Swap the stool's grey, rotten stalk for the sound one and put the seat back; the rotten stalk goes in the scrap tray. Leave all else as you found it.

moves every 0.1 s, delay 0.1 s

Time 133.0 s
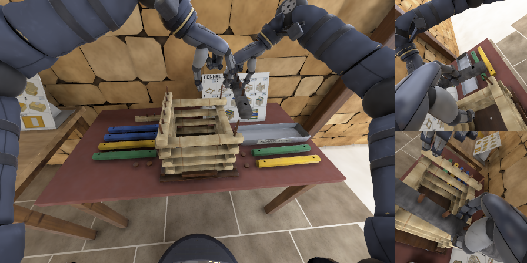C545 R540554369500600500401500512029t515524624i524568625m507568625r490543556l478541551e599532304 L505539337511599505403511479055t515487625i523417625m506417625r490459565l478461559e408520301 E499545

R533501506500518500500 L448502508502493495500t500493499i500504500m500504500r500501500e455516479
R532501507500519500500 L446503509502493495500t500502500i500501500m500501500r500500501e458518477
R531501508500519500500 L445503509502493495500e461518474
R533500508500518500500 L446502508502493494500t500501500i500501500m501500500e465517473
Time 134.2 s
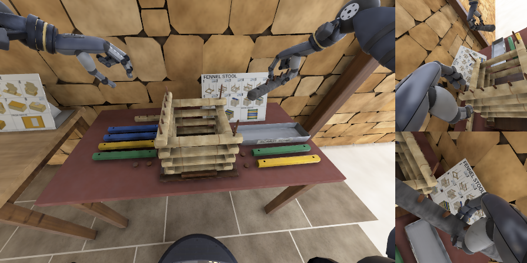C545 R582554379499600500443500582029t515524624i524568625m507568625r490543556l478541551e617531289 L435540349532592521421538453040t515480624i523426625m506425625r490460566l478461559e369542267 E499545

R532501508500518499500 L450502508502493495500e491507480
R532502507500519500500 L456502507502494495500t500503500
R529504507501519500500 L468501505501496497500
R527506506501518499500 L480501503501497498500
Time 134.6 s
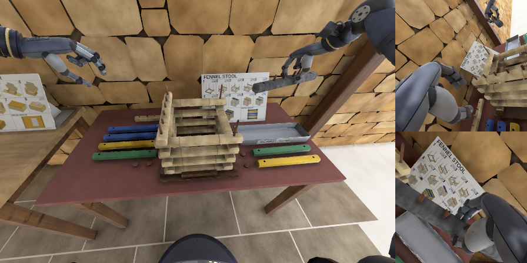C545 R595555383500600500468500595029t515524624i524568625m507568625r490543556l478541551e619531286 L417540352536589526428545447041t515481624i523425626m506425625r490460566l478461559e366545260 E499545

R524510505500518499500 L491501502
R522515504500517500500t503523493l500501500
R520528505500511500500 L500501500
R519542505500505500500e507513495
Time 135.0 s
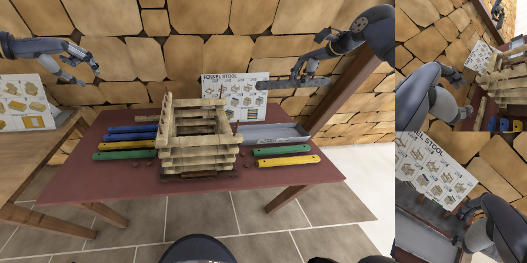C545 R605562385500600500491500600029t515525624i524568625m507568625r490543556l478542551e621533285 L415540352537589527429546447041t515481624i523425626m506425625r490460566l478461559e366545260 E499545

R513550503e508515494
R506553501
R501555500
R499555500
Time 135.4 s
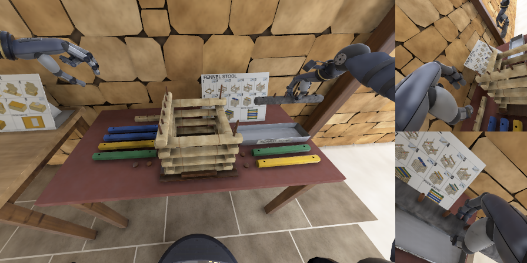C545 R608584386500600500492500600029t515525624i524568625m507568625r490543556l478542551e623541283 L415540352537589527429546447041t515481624i523425626m506425625r490460566l478461559e366545260 E499545

R500555500
R500555500e501516500
R501553499e499513504
R500548499
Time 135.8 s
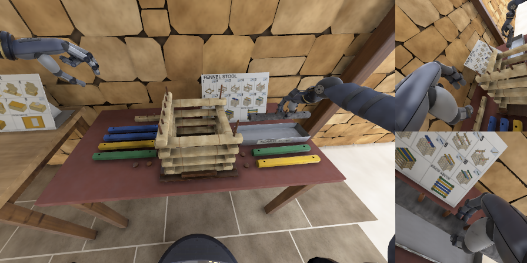C545 R609608386500600500492500600029t516525624i524568625m507568625r490543556l478542551e624548284 L414540352536589527429546446041t515481624i523425626m506425625r490460566l478461559e366545260 E499545

R500535499
R500522500
R500510500
hold
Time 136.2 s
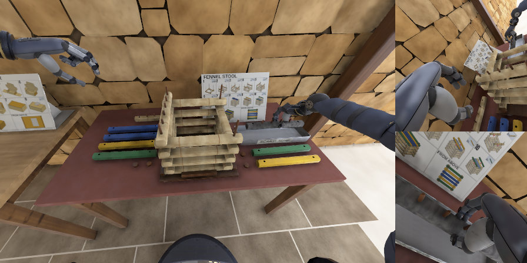C545 R609618386500600500492500600029t516525624i524568625m507568625r490543556l478542551e623552285 L415540352536589527429546446041t515481624i523425626m506425625r490460566l478461559e366545260 E499545

hold
hold
R501506500
R501513500
R501523500
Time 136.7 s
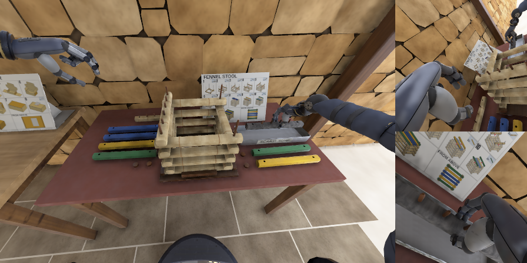C545 R609620386500600500492500600029t516525624i524568625m507568625r490543556l478542551e623553285 L415540352537589527429546447041t515481624i523425626m506425625r490460566l478461559e366545260 E499545

R502530500
R501530500
R500525501
R500518500
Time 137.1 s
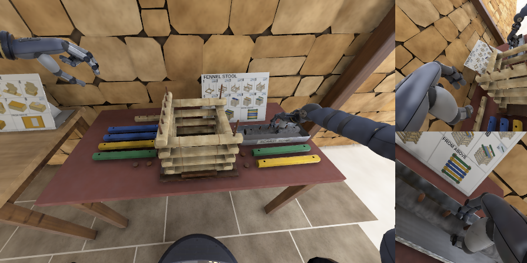C545 R609631386500600500492500600029t516525624i524568625m507568625r490543556l478542551e621559287 L415540352536589527429546446041t515481624i523425626m506425625r490460566l478461559e366545260 E499545

R500513499t501517496i499492498m499492498
R499508500t500506499i500497499m500497499
R499504500t500499500i500501500m500501500
Rt500498500i500502500m500502500
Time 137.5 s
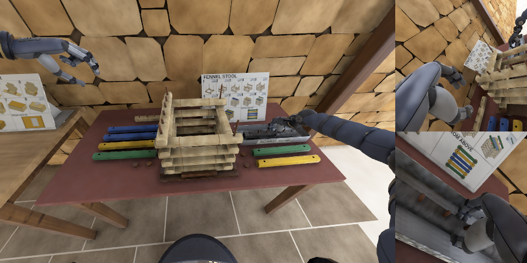C545 R609636386500600500492500600030t515524624i524569625m507568625r490543556l478542551e620560288 L415540352537589527429546447041t515481624i523425626m506425625r490460566l478461559e366545260 E499545

Rt500497500i500503500m500503500
Rt500496500i500504500m500504500
Rt500496500i500504500m500504500r500498503l501498502
Rt500498500m500503500r500498506l500499503
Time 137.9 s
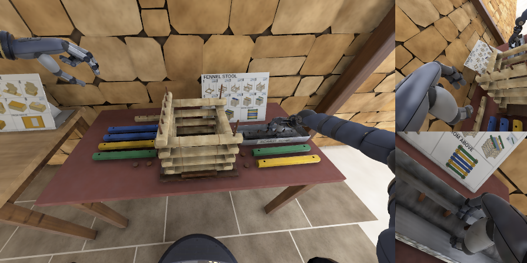C545 R609636386500600500492500600038t515520624i524573625m507573625r490543556l478542551e621560288 L415540352537589527429546446041t515481624i523425626m506425625r490460566l478461559e366545260 E499545

Rr500500505l501498505
R500500500r500500503l500499503 L500502500
R501494500r500500502l501498503 L499504501499498501500
R501485500r500500502l501499503e502489500 L498508503497496501500
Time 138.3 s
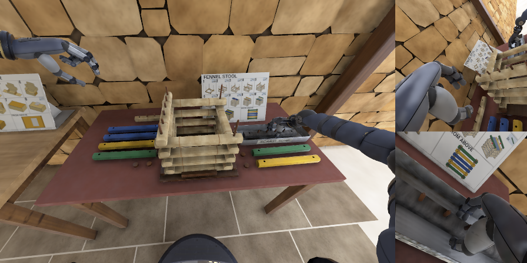C545 R609636386500600500492500600041t515518624i524575625m507575625r490541562l478540556e621560287 L414540352536589527429545446041t515481624i523425626m506425625r490460566l478461559e366545260 E499545

R500470500r500500502e505484495 L498514506495492502500
R499458500r500500502e506481494 L497520509493489503500
R500450500l500500501 L496523510491487503500
R500447500r500499501l500500501 L496526511490486503500
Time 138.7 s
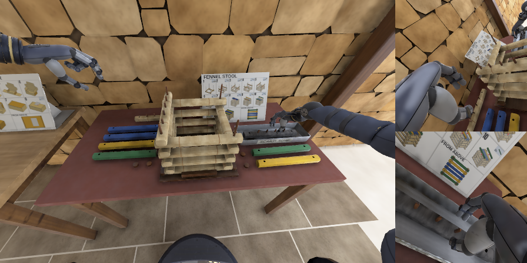C545 R609622386500600500492500600041t515518624i524575625m507575625r490541565l479539558e623553285 L413548355530592523435538434041t515481624i523425626m506425625r490460566l478461559e366545260 E499545

R501446499r500499501 L496527512490485503500
R500446500 L496526513491485504500
R500446500 L496526513491485504500
R499447500e497479501 L496527513491485504500
